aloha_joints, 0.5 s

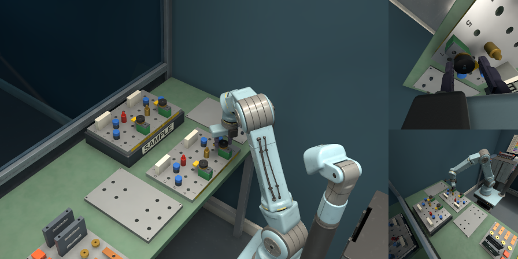R joints 13 26 -30 107 0 60 150, 439 -275 946, 0 -1 -100, 60 80 -1, 44. Torso joints 448. Base. Camera -135 823 2070, 42 -63 -66, -81 -58 4
[0.228, 0.449, -0.528, 1.866, -0.008, 1.049, 2.617, 0.61, 0.448, 0.000, 0.000, 0.000]

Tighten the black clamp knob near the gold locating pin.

[0.442, 0.454, -0.226, 1.798, -0.171, 1.058, 1.722, 0.61, 0.449, 0.000, 0.000, 0.000]
